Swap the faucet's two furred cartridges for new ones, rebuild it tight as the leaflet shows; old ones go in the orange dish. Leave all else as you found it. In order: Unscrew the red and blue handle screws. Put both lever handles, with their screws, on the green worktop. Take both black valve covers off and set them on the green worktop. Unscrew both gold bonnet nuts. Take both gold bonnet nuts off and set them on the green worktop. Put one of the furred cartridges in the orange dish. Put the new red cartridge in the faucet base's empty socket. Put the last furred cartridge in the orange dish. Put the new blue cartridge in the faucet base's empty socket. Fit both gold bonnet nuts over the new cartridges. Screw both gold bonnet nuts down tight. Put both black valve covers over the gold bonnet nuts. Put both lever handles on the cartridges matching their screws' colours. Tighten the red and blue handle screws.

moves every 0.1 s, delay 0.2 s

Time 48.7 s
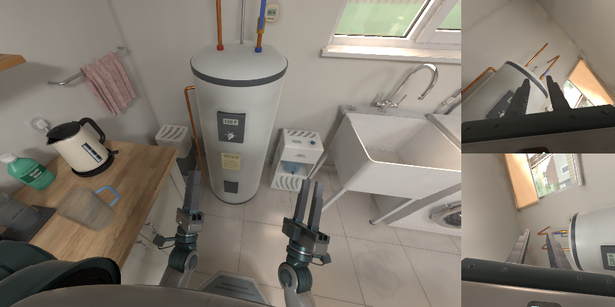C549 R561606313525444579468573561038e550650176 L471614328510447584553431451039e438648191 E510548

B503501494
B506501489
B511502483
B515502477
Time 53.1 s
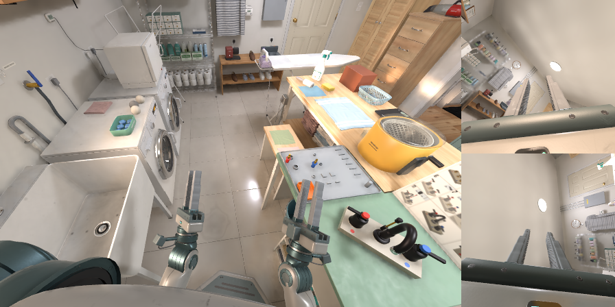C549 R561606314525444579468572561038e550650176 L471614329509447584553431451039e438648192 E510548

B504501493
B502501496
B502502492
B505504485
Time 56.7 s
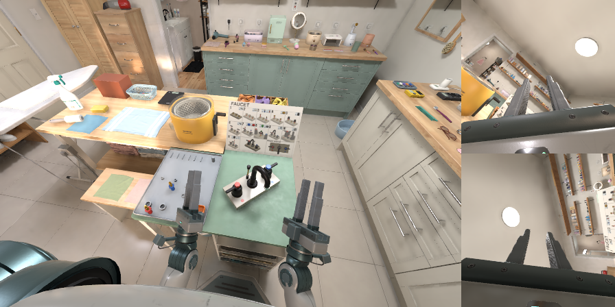C549 R561606314525444579468572561038e550650176 L471614329510447584553431451039e438648192 E510548

R501492492514478487500e609499513 L518493505510512519500
R503491491516474486500e619491522 L523492506512514523500
R503491490516470486500e624481532 L525492507515516526500
R502492489515467485500 L524494506517516528500
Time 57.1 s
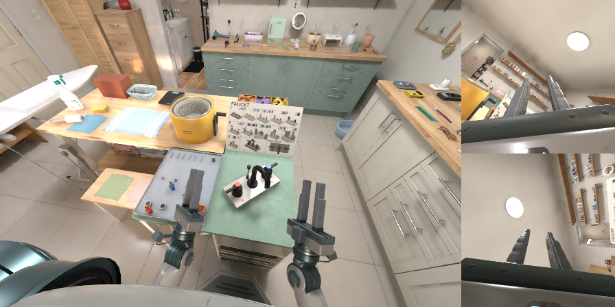C549 R562604312506434575465569564038e579650179 L475612330525443579557443441039e422650201 E510548

R501493489513464483500 L524494506519517529500
R502495490510462480500 L523494505520516530500
R503496491507460477500 L522495504522516531500e423472586
R505500492502460473500 L521496503523515531500
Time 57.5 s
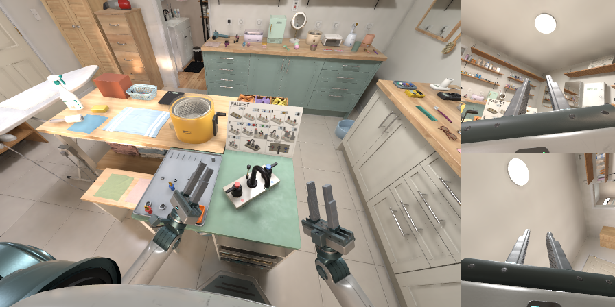C549 R562602308462425554451566557038e619639193 L484610332560443556557481420039e396649224 E510548

R507503493498461468500 L519497503525515530500
R510506494493464464500 L517498503525514529500
R514509498489468462500 L514499504527514528500
R517513502486473461500 L512499504528514527500
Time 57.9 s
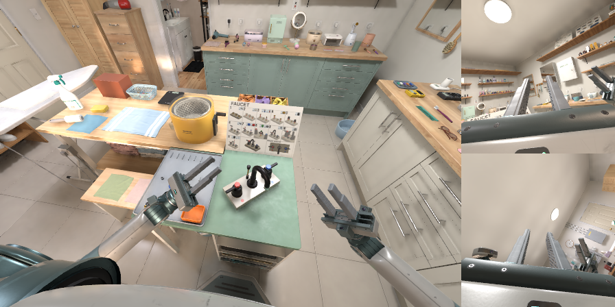C549 R564602305425441531453580538038e648614211 L491609333583454533545517412039e375637252 E510548

R518516508482477461500 L510501506529514526500
R518517514479482460500 L508503508530515525500e485454567
R519519522476487460500 L506504509531516525500e493457564
R518519530474493459500 L504506511531517526500e499458562
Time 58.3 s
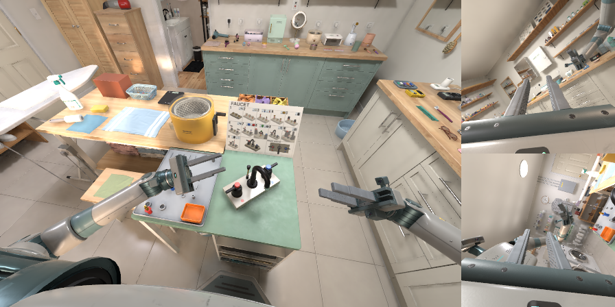C549 R570607307401490506490599508038e660592224 L496609335598479504516560421039e366621276 E510548

R517520537472498458500 L502508512532518527500
R513519546470503457500 L500510514531519529500
R511519554469509456500 L497512515531520530500
R508517562469516454500 L494513516530521532500
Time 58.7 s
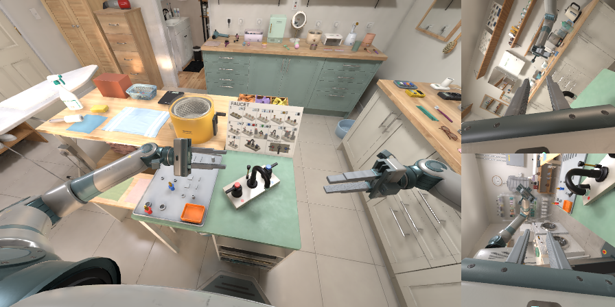C549 R575614316405531497531593482038e661584239 L497611338598506484486582445039e367608296 E510548

R506515566469522453500 L491514518530522534500
R501512570471530453500 L488513519529521537500
R498509571473537454500 L484512521528520538500
R495506574477545456500 L481511522527519539500
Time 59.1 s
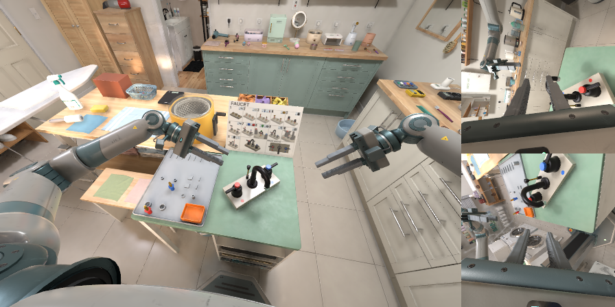C549 R578620337431572491563554444038e654576267 L495616344582548470446582483039e374594314 E510548

R493504575481551458500 L477510524527519540500e543453548
R490502573486555462500 L475508525526517540500e542450543
R488500569491556467500 L474507526524515539500e543452538
R485498564497553474500 L474504526521511535500
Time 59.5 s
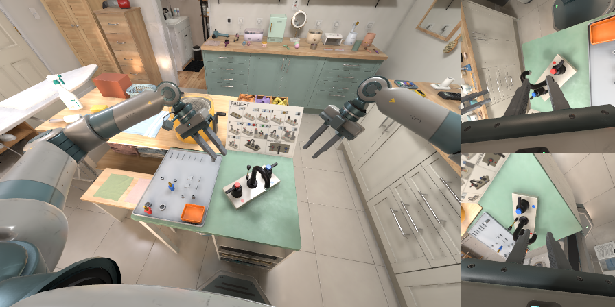C549 R577622361469595492539505408038e636565295 L489620351545586477416550521039e386579329 E510548

R483497558502546480500 L475501525518508530500
R485497542504533487500 L481499518513505521500
L489499509507503512500
R495500507 L496499502
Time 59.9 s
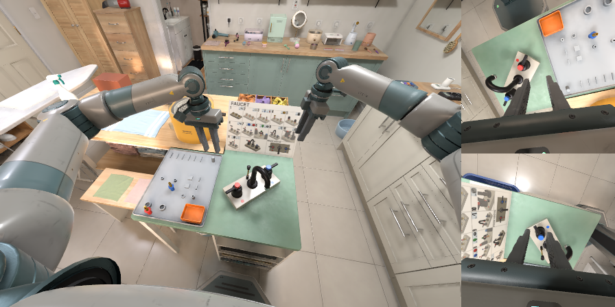C549 R573622383496600498481497402038e616558311 L481622360507600496408508539039e397567337 E510548

hold
hold
hold
R499500498500500500500 L500499499
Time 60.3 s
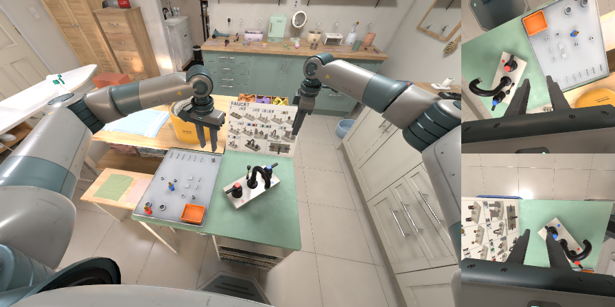C549 R571622387500600500471500404038e613558313 L479622362500600500409500541039e398566338 E510548

hold
L500499498
hold
hold
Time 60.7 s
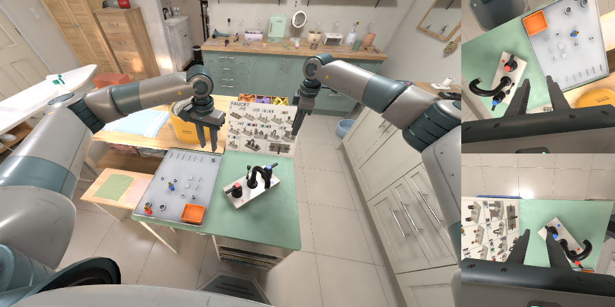C549 R571622387500600500471500404038e613558312 L479622362500600500409500541039e398566338 E510548

hold
R496504496 L506503495500501500500
R490509492500501500500 L514509491500503500500
R481520486500502500500 L526519485500505500500
R474529481 L536528480500507500500
R468540476500502500500 L544539475500508500500
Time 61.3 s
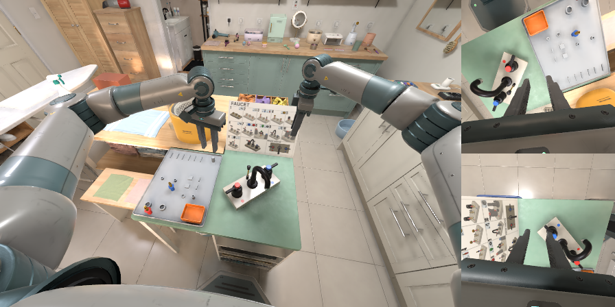C549 R569624386500600500470500405038e614559312 L482624360500600500409500543039e401568339 E510548

R465547474500503500500 L549546473500508500500
R464554474500503500500 L549553474500508500500
R464558476500503501500 L545557477501508500500
R471561479 L536561481501507499500
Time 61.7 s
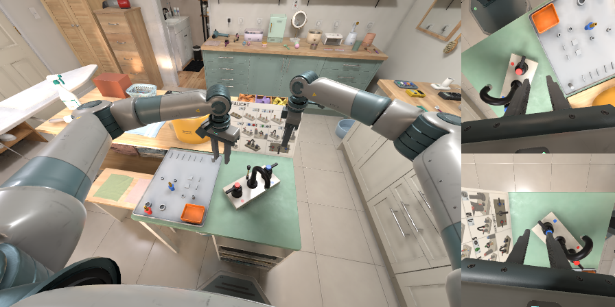C549 R558637379500600500467500406038e612568312 L496637353499600500414499550039e414578342 E510548

R479561483500502500500 L526560485500506499500
R489549489 L515549491
R494533495 L506534495
R499517498 L501517498
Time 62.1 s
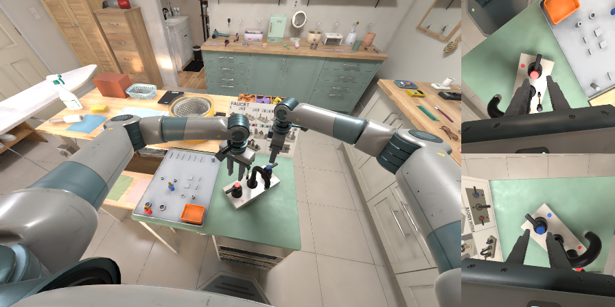C549 R549658372500600500465500406038e608580312 L508657347499600500418500557039e424589341 E510548

L499507498
L500501499501500500500
hold
hold
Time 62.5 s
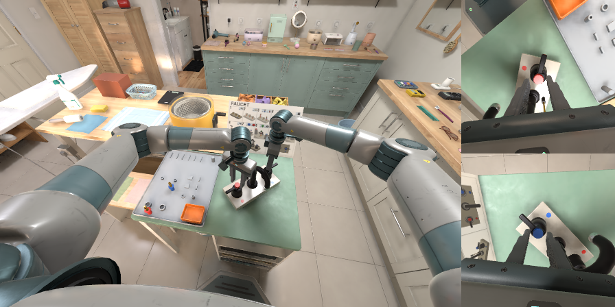C549 R549665372500600500465500407038e607583311 L508664346500600500418500558039e424592340 E510548

hold
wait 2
R500497499
R500496498
hold
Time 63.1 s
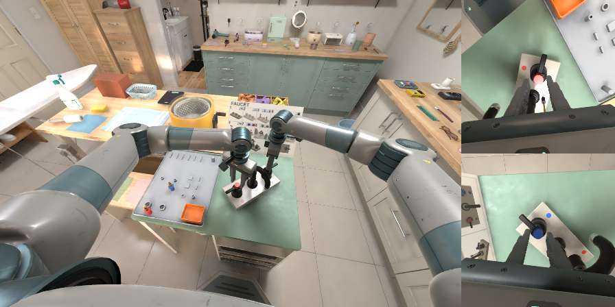C549 R549665372500600500464500407038e607583311 L509664346499600500418499558039e424592340 E510548

hold
R500499499
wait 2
R498507499 L499506499500501500500
R497513500500499500500 L498513499500502500500
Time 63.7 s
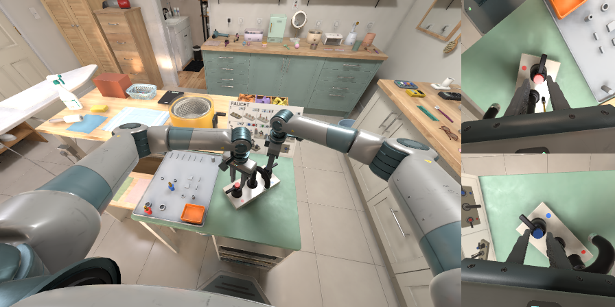C549 R549664372500600500464500407038e607582311 L509664346499600500418499558039e424592340 E510548

R498515500e492507502 L498514499
R499510500e495504501 L499510499
Re497501501
R500501498500500500462 L500502498500500500461
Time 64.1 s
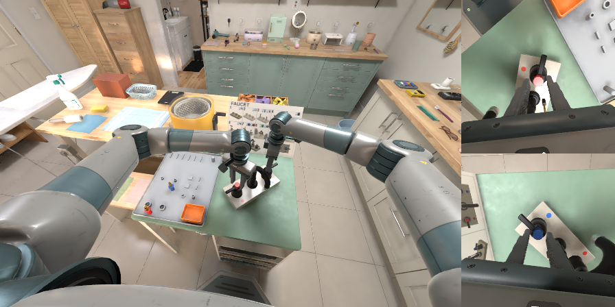C549 R548668372500600500465500406038e606584311 L508668346499600500419500559039e424593339 E510548

hold
hold
hold
L500500499500496500500
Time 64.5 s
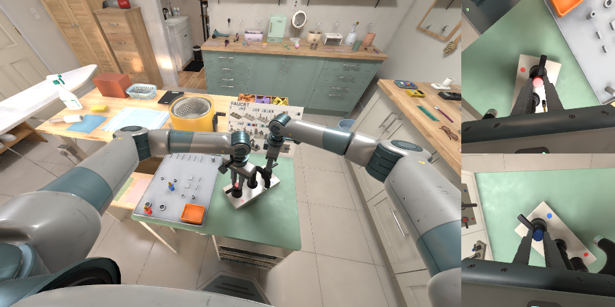C549 R548669372500600500465500406024e606584312 L508669346499600500419499559024e424594339 E510548

R499499499500497501500 L500500499500475500500
R499498499500492501500 L500500499500451500500
R499498499500472500500 L500500498500434500500
R499498499500451500500 L500500498501427500500
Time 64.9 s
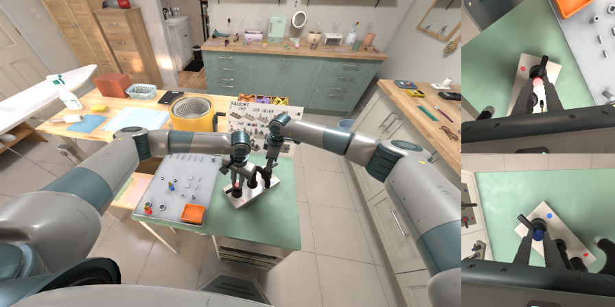C549 R548669372500600500470500405024e606584312 L508669346499600500405499530024e424595338 E510548

R500498499500435500500 L500500498501426500500e502526488
R500498499500428500500 L500500498500426500500
R500498499500426500500 L500500498500426499500
R499498499500426500500 L500500498500425499500
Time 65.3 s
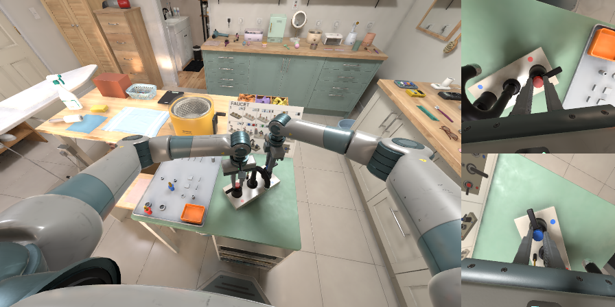C549 R548668372500600500541500409024e606582312 L508668346499600500414499449023e424603335 E510548

R499498499500426500500 L500499498500425499500
R499498499500426500500 L500499498500425500500e507527484
R499498499500426500500 L500499498500425500500
R499498499500427500500 L500499498500426500500
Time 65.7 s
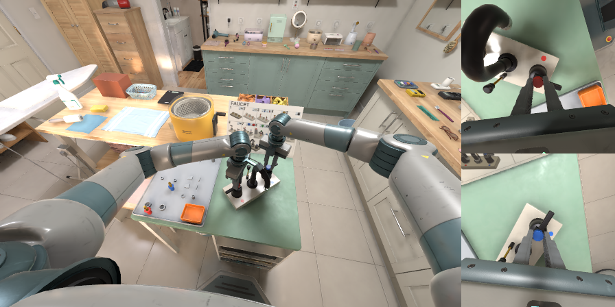C549 R548668372500600500596500472024e606579313 L508668346500600500483500402023e425611330 E510548

R499498499500427500500 L500499498500426500500e511528481
R499498499500426500500 L500499498500426500500
R499498499500426500500 L500499498501425500500
R499498499500426500500e496493504 L500499498501425500500e517529477
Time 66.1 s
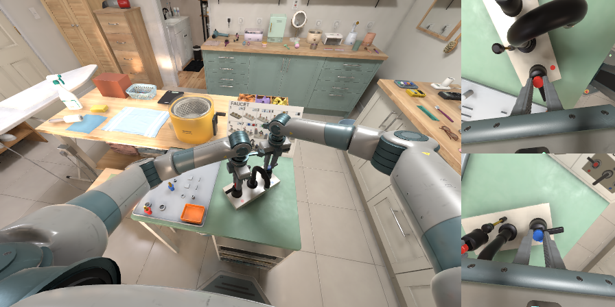C549 R548669372500600500590500544024e606577313 L508668346500600500554500416024e429620324 E510548

R499498500500426500500 L500499498501425500500
R499498500500426500500 L500499498500425500500e518524479
R499498500500426500500 L500499498500426500500e512514487
R499498500500426501500 L500499498500426500500e507506494
